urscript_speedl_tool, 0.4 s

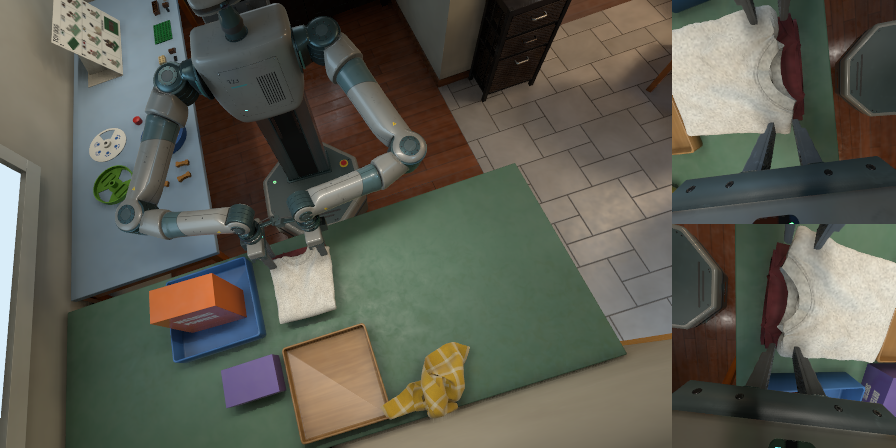R -407 1159 360, 4 98 -18, 23 -19 -95, 33. L -233 1158 398, 3 99 -13, -23 14 96, 32. Base. Camera 1244, -15 91 38, 99 16 0

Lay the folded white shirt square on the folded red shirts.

speedl(in_tool([0.000, -0.001, 0.001, 0.00, 0.00, 0.00]), a=5) # right
rq_move(190) # right
speedl(in_tool([0.000, 0.000, -0.001, 0.00, 0.00, 0.00]), a=5) # left
rq_move(191) # left
set_base([0.000, 0.000, 0.000])
